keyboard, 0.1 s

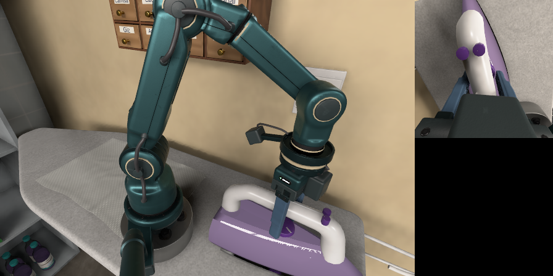R 138 339 250, 0 100 0, -75 0 -67, 43. Camera 1307, 0 54 84, 100 0 0

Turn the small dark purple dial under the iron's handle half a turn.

> q4 z8
